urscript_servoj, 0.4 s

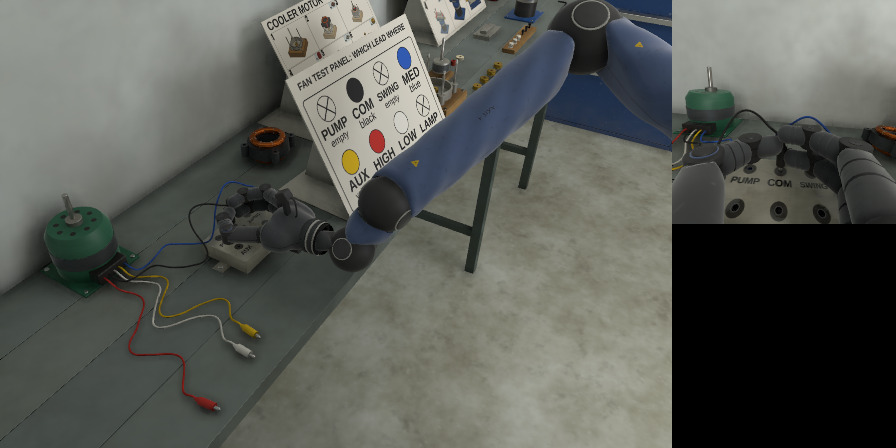R joints 112 33 -130 97 -23 -66 -128, 1091 -274 74, 96 -26 -8, -26 -96 3, 0, tips 0 -13 160, 15 2 159, -15 11 160. Torso joints 454. Base. Camera 654 476 725, 23 -74 -63, -96 -29 -1
servoj([1.9507, 0.5835, -2.2757, 1.6861, -0.4011, -1.1585, -2.2290])
rq_move(255)
set_thumb([0.000, -0.013, 0.160])
set_index([0.015, 0.002, 0.159])
set_middle([-0.015, 0.011, 0.160])
set_torso([0.454])
set_base([0.000, 0.000, 0.0000])

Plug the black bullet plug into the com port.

servoj([1.9424, 0.5754, -2.2976, 1.6818, -0.3757, -1.1648, -2.2267])
set_thumb([0.000, -0.001, 0.152])
set_index([0.015, -0.004, 0.155])
set_middle([-0.015, 0.001, 0.155])
set_base([0.000, 0.000, -0.0003])
